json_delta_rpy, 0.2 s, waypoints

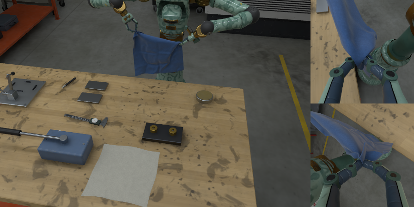R 266 -165 1192, -7 49 -87, 52 -73 -45, 0, tips 0 -4 95, 0 5 95. L 232 75 1122, -19 -72 -67, -97 25 0, 0, tips 0 4 97, 0 -5 99. Camera 1512 157 1829, -73 -13 -67, -17 99 0

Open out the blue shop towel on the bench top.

{"right": {"position": {"x": 0.4, "y": -0.3, "z": 0.6}, "rotation": {"roll": -1.4, "pitch": 6.3, "yaw": -11.9}, "thumb": {"thumb_x": 0.0, "thumb_y": 11.0, "thumb_z": -6.2}, "index": {"index_x": 0.0, "index_y": -14.9, "index_z": -8.1}}, "left": {"position": {"x": -0.1, "y": 0.1, "z": 0.0}, "thumb": {"thumb_x": 0.0, "thumb_y": -16.4, "thumb_z": -9.6}, "index": {"index_x": 0.0, "index_y": 26.1, "index_z": -17.0}}}
